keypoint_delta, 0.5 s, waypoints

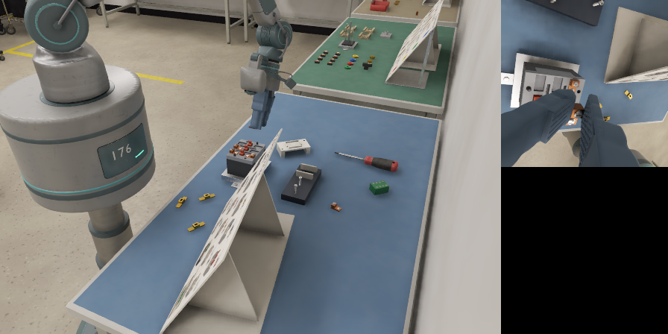R 7 553 1006, -21 89 -40, -40 -45 -80, 12. Base. Camera 732, -1 57 82, 100 2 0

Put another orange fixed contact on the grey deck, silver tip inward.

R499561499499500499503504506 B500500500
